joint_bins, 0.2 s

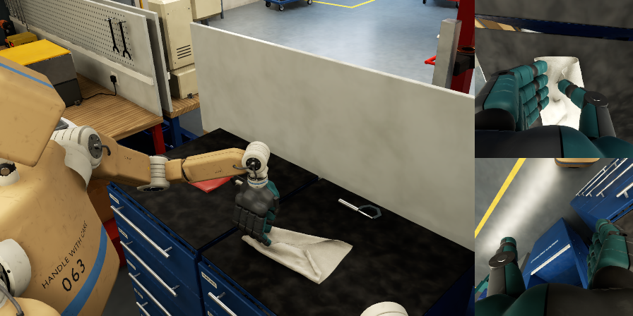R joints 57 16 62 19 -117 -81, 660 -242 179, 0 0 -100, 0 100 0, 156, tips 0 -96 181, 43 93 184, 14 93 184, -14 93 184, -43 93 184. L joints 11 46 98 -133 105 59, 446 465 46, 1 0 -100, 64 77 1, 20, tips 0 22 180, 43 -23 183, 14 -23 183, -14 -23 183, -43 -23 183. Torso joints 743. Camera 522 -673 1001, -10 85 -52, 99 7 -7

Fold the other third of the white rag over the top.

128 128 128 128 128 128 255 128 128 128 128 128 128 128 128 128 128 128 128 128 128 128 128 128 128 128 128 128 46 128 127 127 128 128 128 128 128 128 128 128 128 128 128 128 128
